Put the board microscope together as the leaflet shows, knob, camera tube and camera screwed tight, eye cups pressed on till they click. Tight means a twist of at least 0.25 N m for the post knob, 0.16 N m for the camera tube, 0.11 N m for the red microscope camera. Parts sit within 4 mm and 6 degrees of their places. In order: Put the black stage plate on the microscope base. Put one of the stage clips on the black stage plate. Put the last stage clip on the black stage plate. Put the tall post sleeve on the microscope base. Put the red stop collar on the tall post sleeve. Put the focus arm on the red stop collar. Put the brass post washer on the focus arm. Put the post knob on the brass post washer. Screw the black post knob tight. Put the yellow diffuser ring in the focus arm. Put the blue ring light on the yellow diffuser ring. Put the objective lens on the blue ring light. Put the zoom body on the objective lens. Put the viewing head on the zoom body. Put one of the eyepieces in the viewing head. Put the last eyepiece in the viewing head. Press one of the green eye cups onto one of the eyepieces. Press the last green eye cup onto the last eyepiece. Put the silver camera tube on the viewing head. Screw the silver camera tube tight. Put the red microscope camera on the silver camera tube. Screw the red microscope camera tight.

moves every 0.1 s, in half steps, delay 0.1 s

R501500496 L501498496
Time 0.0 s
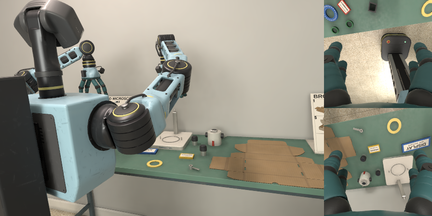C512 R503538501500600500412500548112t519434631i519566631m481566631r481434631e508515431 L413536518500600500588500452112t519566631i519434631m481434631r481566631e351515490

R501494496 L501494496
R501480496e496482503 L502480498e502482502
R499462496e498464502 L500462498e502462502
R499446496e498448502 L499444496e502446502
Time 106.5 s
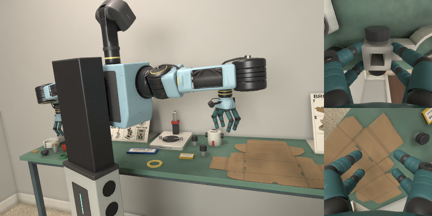C512 R562577491500600500449500586050t519467631i519533631m481533631r481468631e560516414 L324606614500600500463500407040t519527630i519471630m481471631r481527631e344534542

L500448497
L500460497
hold
hold
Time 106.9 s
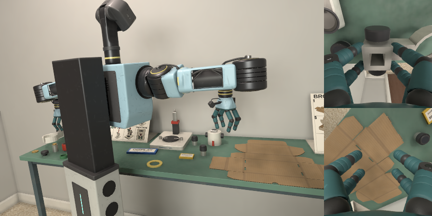C512 R562577491500600500449500586050t519467631i519533631m481533631r481468631e560516414 L324598614500600501463501407040t519527630i519471630m481471631r481527631e343532541

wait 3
L502494496
hold
L502494496
L502494496
hold
hold
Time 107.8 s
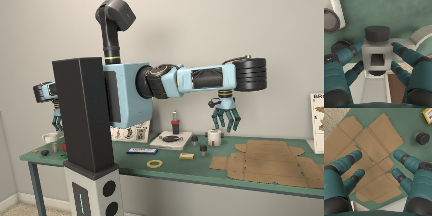C512 R562577491500600500449500586050t519467631i519533631m481533631r481468631e560516414 L324598614500600500463500407040t519527630i519471630m481471631r481527631e343532541

L507470496
L519448492
L548440486
L577450478e492502468
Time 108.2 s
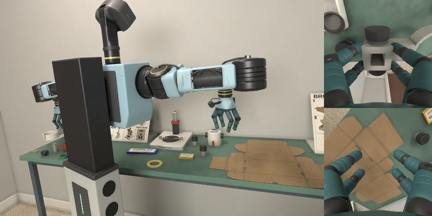C512 R562577491500600500449500586050t519467631i519533631m481533631r481468631e560516414 L326593614500600500463501407040t519527630i519471630m481471631r481527631e343531539

L603460474e494510468
L613468474499498498500e495506473
L616474471e496502480
L618476470e498502488
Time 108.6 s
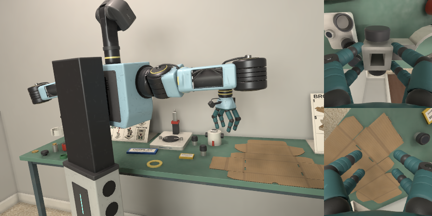C512 R562577491500600500449500586050t519467631i519533631m481533631r481468631e560516414 L344587610500600501464501407040t519527630i519471630m481471631r481527631e341532533

L618476470e499500496
L619474472e502500509
L619476472e503500516
L619474472e505498525
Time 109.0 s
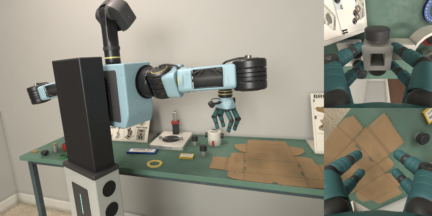C512 R562577491500600500449500586050t519467631i519533631m481533631r481468631e560516414 L364583605500600501464501407040t519527630i519471630m481471631r481527631e341532532

L618474470499500498500e507494533
L618474470e508496538
L618476470
L618476470
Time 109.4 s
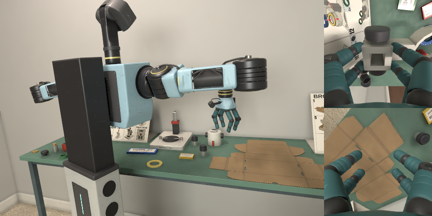C512 R563577491500600500449500586050t519467631i519533631m481533631r481468631e560516414 L385580601500600501464501407040t519527630i519471630m481471631r481527631e342531537

L618476470
L618474470
L618474470499498498500
L618476470
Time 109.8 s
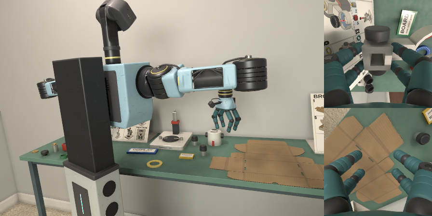C512 R563577491500600500449500586050t519467631i519533631m481533631r481468631e560516414 L406576596500600501464501407040t519527630i519471630m481471631r481527631e345528547

L618476470
L618476470
L618474470
L619474472
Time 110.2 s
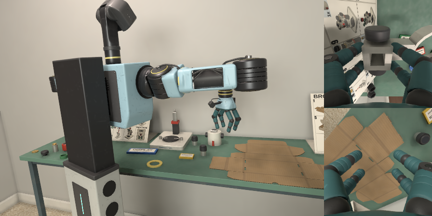C512 R563577491500600500449500586050t519467631i519533631m481533631r481468631e560516414 L427572591499600501465501406040t519527630i519471630m481471631r481527631e354522563

L618474470e595452577
L616474471
L616474471500498500500
L616474471t500478493r500466485
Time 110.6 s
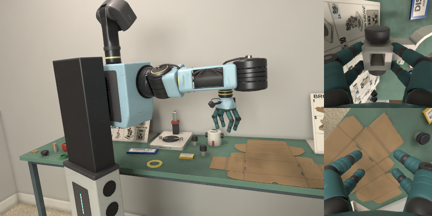C512 R563577491500600500449500586050t519467631i519533631m481533631r481468631e560516414 L448569587499600501465500406040t519527630i519471630m481471631r481527631e370514577

L618476470
L618476470
L618476473e619468521
L617474476e618470511
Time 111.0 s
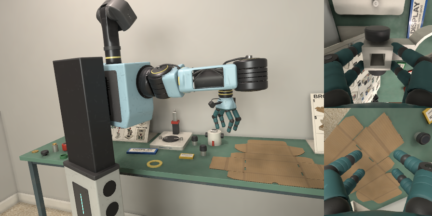C512 R563577491500600500449500586050t519467631i519533631m481533631r481468631e560516414 L469565582498600501466500406040t519527630i519471630m481471631r481527631e390507585

L618474486e621474501
L617476497e617484494
L615478517e612492488
L609482537e607496482
